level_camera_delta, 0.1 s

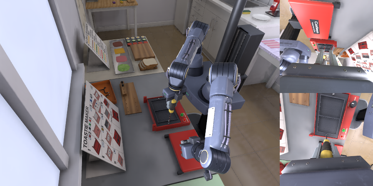R 163 676 621, -1 100 1, 90 1 44, 29. L 198 684 404, -14 71 69, -98 0 -20, 18. Base. Camera 1691, -1 69 73, 100 1 0

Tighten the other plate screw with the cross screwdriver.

R500503499501527499471 L500500500 B500500500
